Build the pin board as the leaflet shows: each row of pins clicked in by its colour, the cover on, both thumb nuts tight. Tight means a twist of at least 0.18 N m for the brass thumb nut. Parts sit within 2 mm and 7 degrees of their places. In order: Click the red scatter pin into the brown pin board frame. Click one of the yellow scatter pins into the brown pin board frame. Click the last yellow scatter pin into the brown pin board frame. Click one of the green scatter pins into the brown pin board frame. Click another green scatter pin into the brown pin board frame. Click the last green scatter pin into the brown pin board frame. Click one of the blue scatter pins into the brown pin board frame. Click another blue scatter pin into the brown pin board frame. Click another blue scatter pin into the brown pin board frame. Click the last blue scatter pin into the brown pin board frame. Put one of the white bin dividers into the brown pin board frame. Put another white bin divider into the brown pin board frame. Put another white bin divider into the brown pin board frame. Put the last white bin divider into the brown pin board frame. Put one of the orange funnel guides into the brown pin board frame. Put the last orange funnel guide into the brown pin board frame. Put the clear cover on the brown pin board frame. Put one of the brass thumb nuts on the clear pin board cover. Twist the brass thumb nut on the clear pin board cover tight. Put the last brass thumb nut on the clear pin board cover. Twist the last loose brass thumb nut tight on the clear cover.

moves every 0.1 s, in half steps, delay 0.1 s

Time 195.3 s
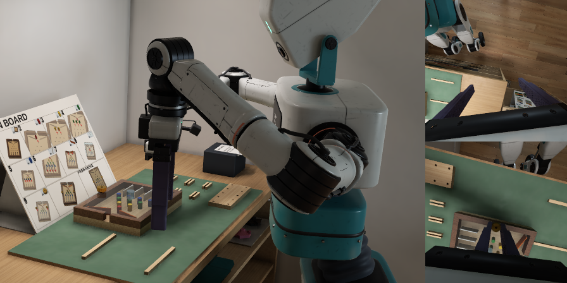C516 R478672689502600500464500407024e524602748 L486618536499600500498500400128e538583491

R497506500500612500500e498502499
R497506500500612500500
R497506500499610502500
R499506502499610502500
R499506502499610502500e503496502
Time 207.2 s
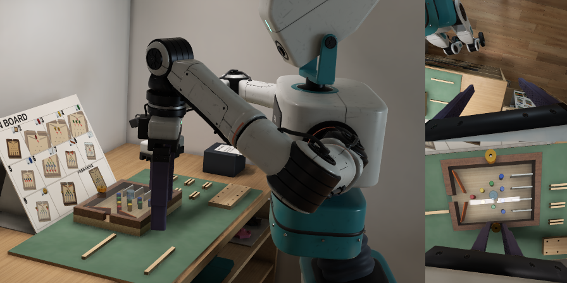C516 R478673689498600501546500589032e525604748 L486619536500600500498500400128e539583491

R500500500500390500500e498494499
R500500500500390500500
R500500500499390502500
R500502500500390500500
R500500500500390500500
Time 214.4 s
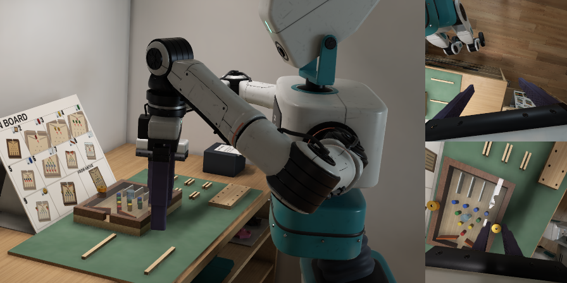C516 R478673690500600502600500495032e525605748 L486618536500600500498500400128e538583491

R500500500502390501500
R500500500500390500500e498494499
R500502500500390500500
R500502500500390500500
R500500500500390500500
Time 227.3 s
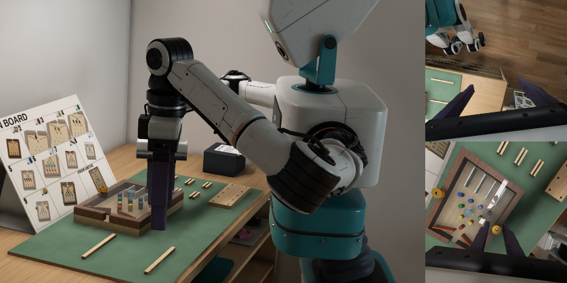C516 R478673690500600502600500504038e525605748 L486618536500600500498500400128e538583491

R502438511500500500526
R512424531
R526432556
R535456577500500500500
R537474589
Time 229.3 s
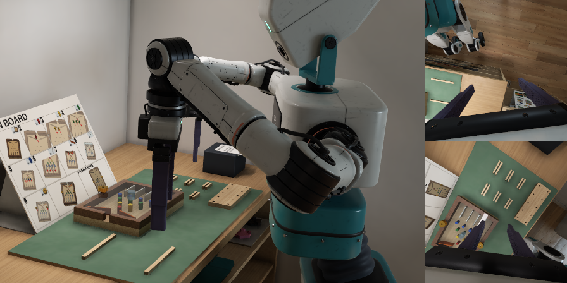C516 R490652720500600502600500504064e552598759 L486618536500600500498500400128e538583491

done
